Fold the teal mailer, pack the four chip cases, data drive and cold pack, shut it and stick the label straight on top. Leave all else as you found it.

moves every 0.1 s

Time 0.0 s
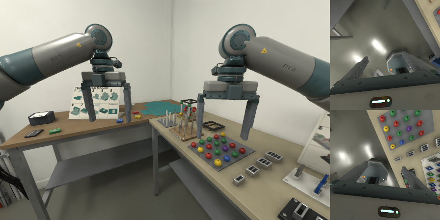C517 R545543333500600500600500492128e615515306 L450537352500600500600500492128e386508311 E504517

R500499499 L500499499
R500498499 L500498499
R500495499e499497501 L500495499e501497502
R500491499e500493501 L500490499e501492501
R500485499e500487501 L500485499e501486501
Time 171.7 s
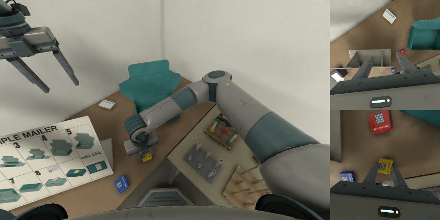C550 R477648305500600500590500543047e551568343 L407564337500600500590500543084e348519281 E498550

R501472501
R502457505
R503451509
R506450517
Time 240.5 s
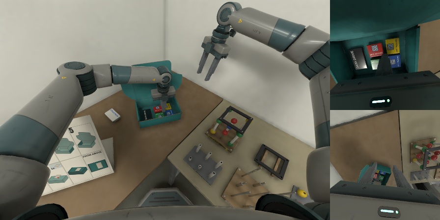C550 R551590391486599496542502409060e616535329 L498645376500600500597500525000e424557339 E498550

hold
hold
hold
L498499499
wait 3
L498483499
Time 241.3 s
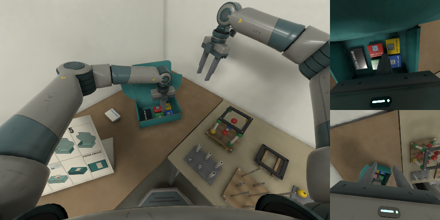C550 R551590391486599496542502409060e616535329 L497645376500600500597500525000e423557339 E498550

L495468499e495479501
L487455497
L477454492
L466459489
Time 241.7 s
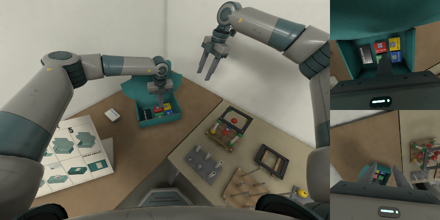C550 R551589391486599496542502409060e616535329 L493631375500600500597500525000e418548339 E498550

L458465487500500500516
L452473486
L450478485499500500523
L448483485
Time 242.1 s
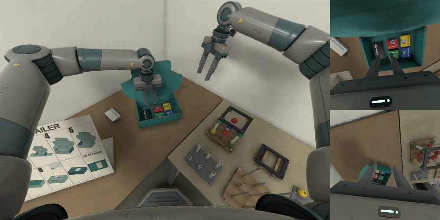C550 R551589391486599496542502409060e616535329 L477622371500600500597500525036e403542335 E498550

L447487485499500500518
L445490486500498500500
L444492488500496500519
L443495491500491501500e458497475
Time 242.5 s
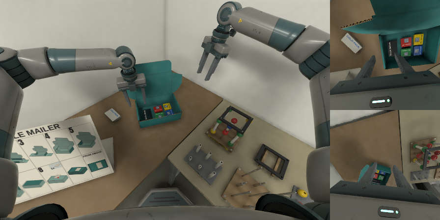C550 R551589391486599496542502409060e616535329 L459619367501600501596499528073e386540326 E498550

L443497493499487501506
L443502496499483501500
L443506498499480500500
L445513501500479500500e470506475
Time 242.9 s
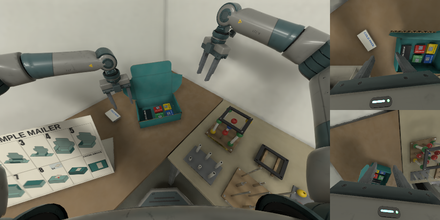C550 R551590391486599496542502409060e616535329 L439621366500600500588500547079e373540317 E498550

L447519503500478500500
L452527504500479500500
L457533504500480501500
L465542503500483501500
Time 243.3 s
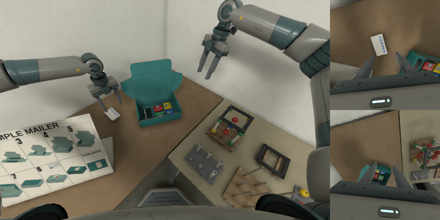C550 R551587391486599496542503409060e616534329 L423628368500600500574500567079e364542309 E498550

L473548503500487501500
L481546504501492500500
L487541503
L492533502
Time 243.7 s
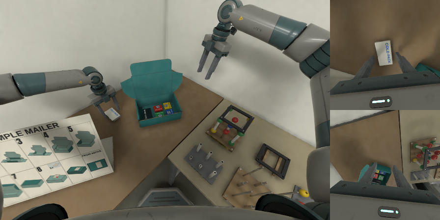C550 R551587391486599496542502409060e616534329 L417642369500600500568500574079e363550307 E498550

L496525500e506511505
L499515500
hold
hold
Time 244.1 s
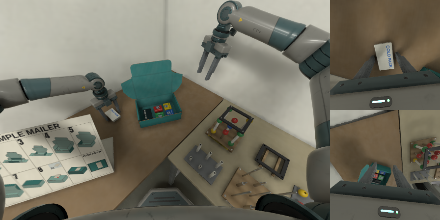C550 R551589391486599496542502409060e616535329 L416650369500600500568500574079e363554308 E498550

hold
hold
L501500499500500500460
L501500499500500500460
L501500499500500500460
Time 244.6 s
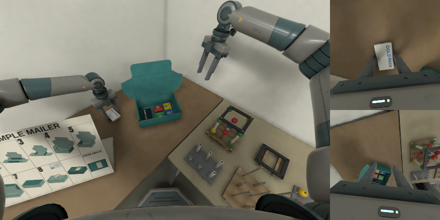C550 R551589391486599496542502409060e616535330 L416650370500600500568500574058e363554308 E498550

L500500499500500500490
L500500499500500500490
L500500499500500500490
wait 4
L500497499
L501493499
L500487499
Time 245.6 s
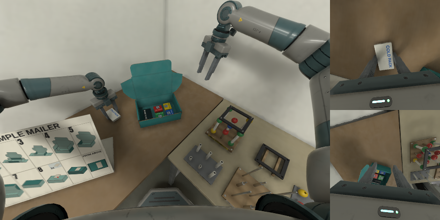C550 R551589391486599496542502409060e616535329 L416649369500600500568500574057e363553308 E498550

L500482499
L500485499
hold
L501497499
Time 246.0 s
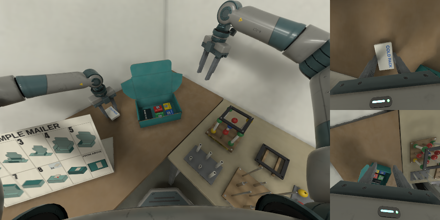C550 R551589391486599496542502409060e616535329 L416645369500600500568500574057e363551308 E498550

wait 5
L501499499
hold
hold
L503488497
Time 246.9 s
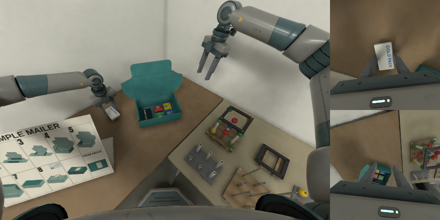C550 R551589391486599496542502409060e616535329 L416645369500600500568500574057e363551308 E498550

L506478495
L512466492500501500500
L517461489500504500500
L524460487500508500500
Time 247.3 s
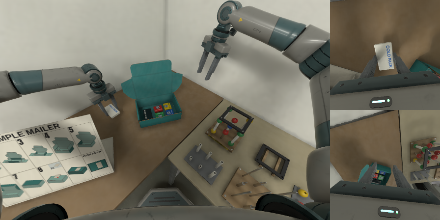C550 R551589391486599496542502409060e616535329 L419636367500600500569500573057e362547307 E498550

L528463486500511500500
L533469486499514500500
L536474488499515500500e516487516
L539479491499517500500
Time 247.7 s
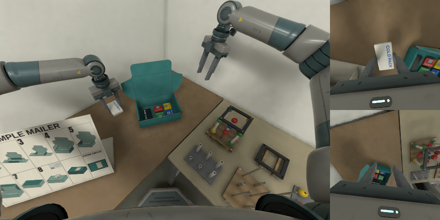C550 R551589391486599496542502409060e616535329 L430625363500600500579500562057e365543310 E498550

L540483496500517500500
L542488498500517500500
L543490501500517500500
L545492505500517500500e534496526
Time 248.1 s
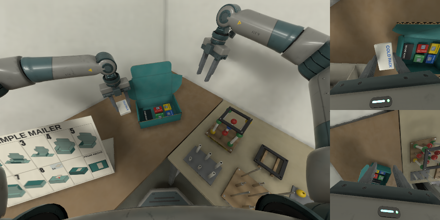C550 R551591391486599496542502409060e616536329 L442623362500600500588500547057e373542317 E498550

L546495508500516499500
L547498509501514499500
L548500510501511499500
L548501510501507500500
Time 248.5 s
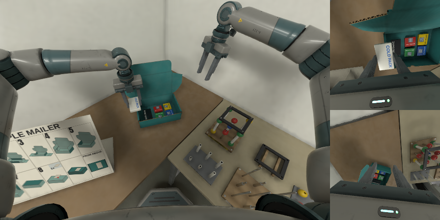C550 R551589391486599496542502409060e616535329 L459620366500600500596500529057e385540326 E498550

L547502511
L547503512e546503522
L546506512
L545510512
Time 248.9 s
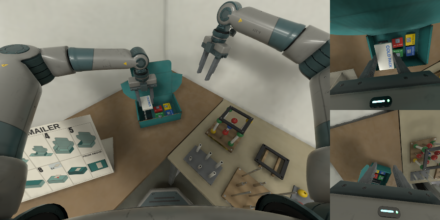C550 R551589391486599496542502409060e616535329 L475622370499600500597501526057e400541333 E498550

L544514511
L541520512
L538525511
L533531510
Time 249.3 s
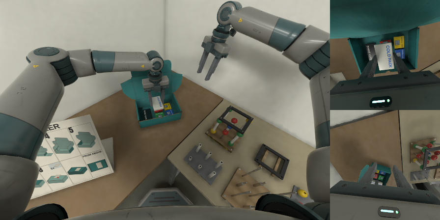C550 R551589391486599496542502409060e616535329 L490628374499600500597501526057e414545338 E498550

L527534507
L518534504
L509531501
L503526500
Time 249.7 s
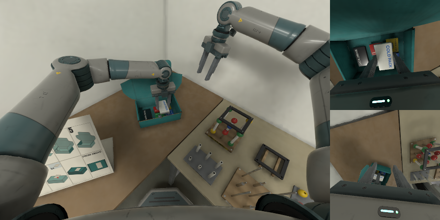C550 R551589391486599496542502409060e616535329 L497640377499600500597501526057e423553339 E498550

L500521499
L500513500
hold
hold
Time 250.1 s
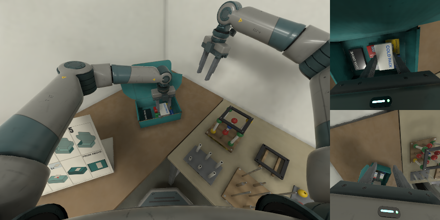C550 R551589391486599496542502409060e616535329 L498645377500600500597500526057e424557339 E498550

hold
L499500498500501500514
L499500498500501500509
hold
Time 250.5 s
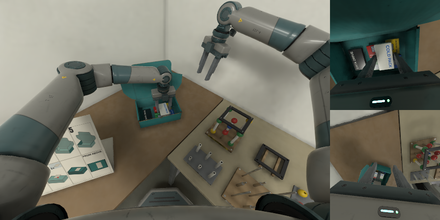C550 R551589391486599496542502409060e616535329 L498645377500600500597500525066e424557339 E498550

L499500499
L499498499
L499485499
L498468499500499500496
L496451499
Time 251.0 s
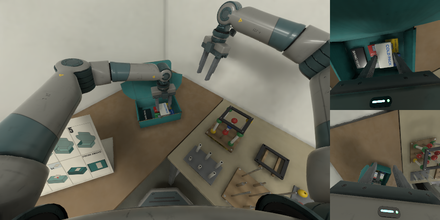C550 R551589391486599496542502409060e616535329 L498640377500600500597500525062e423554339 E498550

L493444498500499500494e493465501
L491442498500496500500
L489444499499490500495
L489449498499484500500
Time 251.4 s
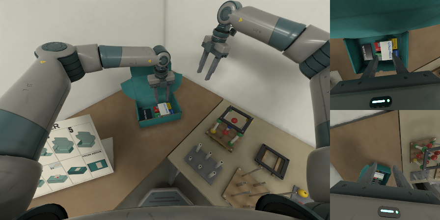C550 R551589391486599496542502409060e616535329 L495620377500600500595500532051e420542339 E498550

L489455498498480500496
L489460498499478500500
L490464499499477500496
L490467499499477500500
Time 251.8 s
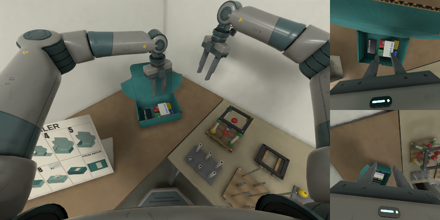C550 R551589391486599496542502409060e616535329 L492607377500600499583500555043e416534338 E498550

L491468499498477500496
L491469500498478500500
L492470501499478500500
L492471502499478500500
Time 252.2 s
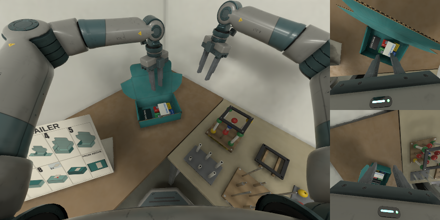C550 R551589391486599496542502409060e616535329 L489597377501600497566501575039e415528336 E498550

L492472501499477501500
L491471501499477501500
L491471502499477501500
L490470504499477500500
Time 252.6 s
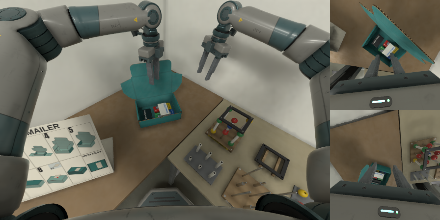C550 R551589391486599496542502409060e616535329 L486587378500600496543503590039e414522335 E498550

L489470504499477500500
L489470505499478501500
L488471507499478501500
L488471509499478501500
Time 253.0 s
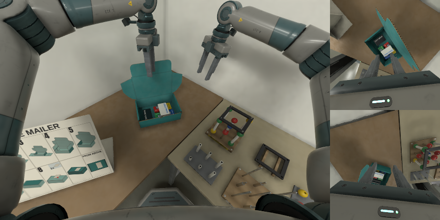C550 R551589391486599496542502409060e616535329 L483577381501600495518505598039e413516334 E498550

L487471512499477501500e506484497
L486473516498477501500
L484477523499477501500
L483489530499478501500
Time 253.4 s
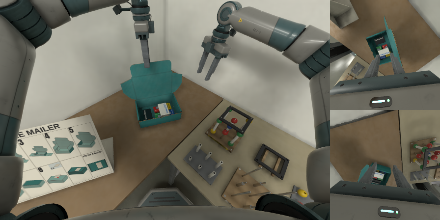C550 R551589391486599496542503409060e616535329 L478569387502600493490507599039e415512333 E498550

L484502536499480501500
L488520529499486501500
L493532517
L497536505
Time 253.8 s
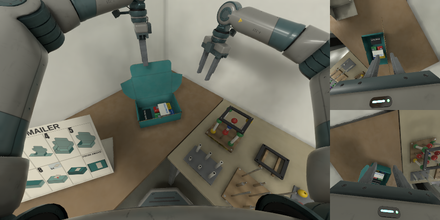C550 R551589391486599496542502409060e616535329 L475576396502600492475508596039e420515335 E498550

L498530499
L499518498
L499508498501500500500
hold
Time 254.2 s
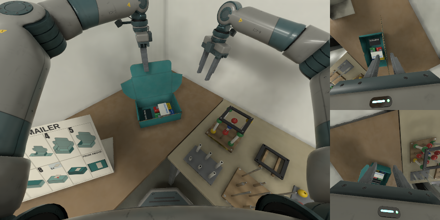C550 R551589391486599496542502409060e616535329 L475582396502600493475508597039e419519336 E498550

hold
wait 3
L498499498
hold
hold
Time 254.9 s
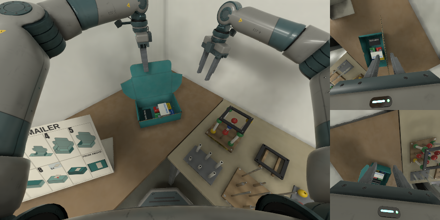C550 R551589391486599496542502409060e616535329 L474582396502600493475507597039e418519335 E498550

hold
L499499499500500500461
hold
hold
hold
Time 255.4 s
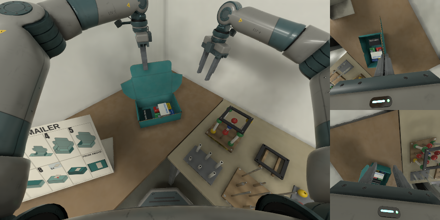C550 R551589391486599496542502409060e616535329 L474582396502600493475507596002e418519336 E498550

L499499498501500500500
L500499496507500502500
L500499494514500504500
L501499493519500505500
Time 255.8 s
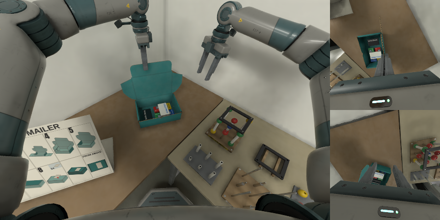C550 R551589391486599496542502409060e616535329 L475582396500600499474501597002e415518334 E498550

L501500493521500506500
L501500493521500506500e484484490
L501501493522500506500
L501502493522500506500
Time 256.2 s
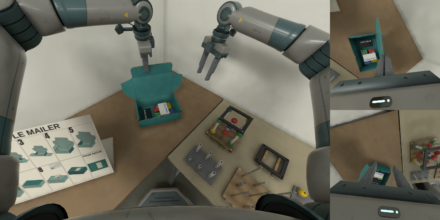C550 R551589391486599496542502409060e616535329 L475582394493597524475475594002e408512331 E498550

L501502493522501506500
L501503493521501506500
L501503494521500506500
L501504495521500506500
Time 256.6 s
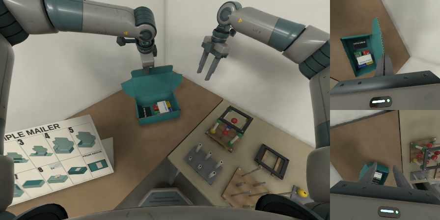C550 R551589391486599496542502409060e616535329 L476583392487587547478451584002e407508329 E498550

L500504495522500506500
L500504495521500506500
L500504495521500506500e517502506
L500505496521500506500
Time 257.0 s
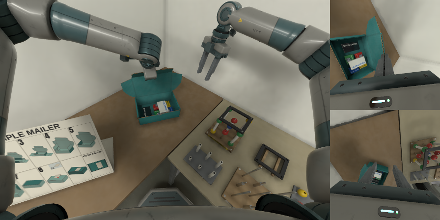C550 R551589391486599496542502409060e616535329 L476585390482572567482430569002e410508330 E498550

L500505496521500506500
L500506497521500506500
L500506497521499506500
L500506497521499506500
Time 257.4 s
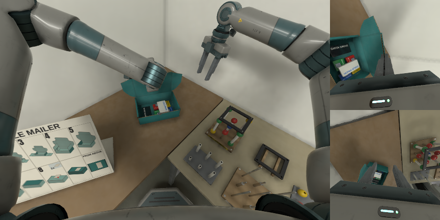C550 R551589391486599496542502409060e616535329 L477586389478551583487414549002e417511333 E498550

L500506497521499506500
L500507498521500506500e533523512
L500506498520500506500
L500504498514500504500
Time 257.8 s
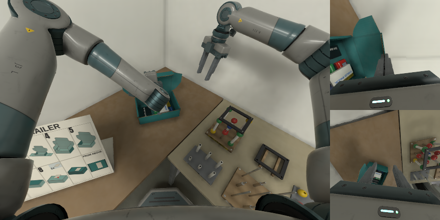C550 R551589391486599496542502409060e616535329 L477588389476530592493405529002e428518337 E498550

hold
hold
L498500499
hold
L498500499500499500531
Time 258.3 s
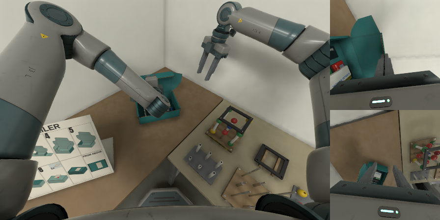C550 R551589391486599496542503409060e616535329 L477589389475521594495402521002e430521338 E498550

hold
hold
hold
L499498497500500500505
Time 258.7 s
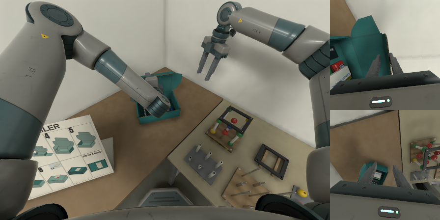C550 R551589391486599496542502409060e616535329 L477589389474521594495402521033e430521338 E498550

L503493485e510491499
L504488472499500500500
L495488467494500499500
L482494472487499497500
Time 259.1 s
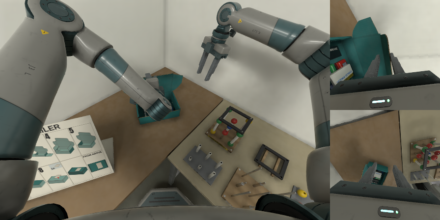C550 R551590391486599496542502409060e616535329 L478587382475523594495403523038e432518337 E498550

L471497480482499496500
L468500484479498496500
L470500487479499496500e448477480
L473500490478498496500
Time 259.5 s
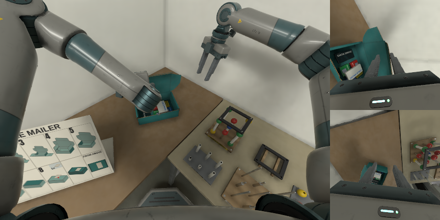C550 R551590391486599496542502409060e616535329 L470587377475541587491409541039e416510333 E498550

L474499492478499495500
L474498493478498495500
L474498495478499495500
L474498498478499495500
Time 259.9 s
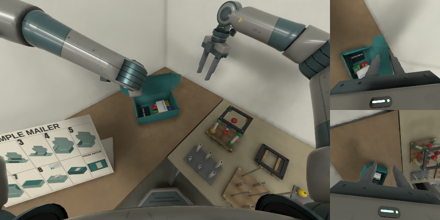C550 R551589391486599496542503409060e616535329 L460586374477566572485425564039e399504324 E498550

L475498501478499495500
R498499500500500500494 L477498502478499495500e469497482
R493498505500501499500 L478499504478499495500
R487496512500502498494 L480498507479499495500
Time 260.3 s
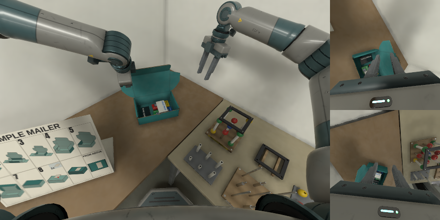C550 R551589392486599496541502409054e615535330 L452586375480583552481445581038e388503317 E498550

R478494520500503495500 L481499511479499494500
R470491526500505493494 L481499514479499494500
R463490529499506490500 L482500517479499494500
R459491530499508489497 L482501519479500495500
